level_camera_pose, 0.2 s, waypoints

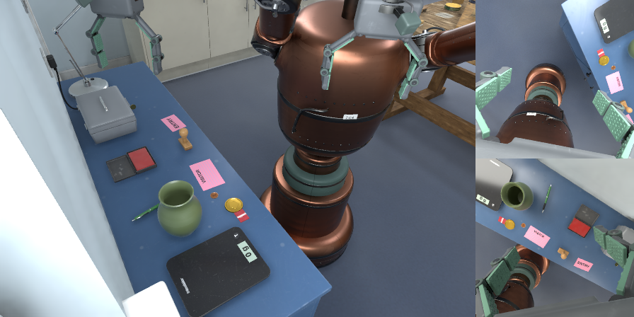R -254 360 700, -2 100 -8, -97 0 24, 128. L 253 347 571, 0 100 0, -97 0 24, 138. Camera 765, 0 68 73, 100 0 0
R437590425498600492403500524128 L563587393500600500403500524138

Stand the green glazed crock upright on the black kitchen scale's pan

R444602416496599485403500524125 L567587389500600500403500524138
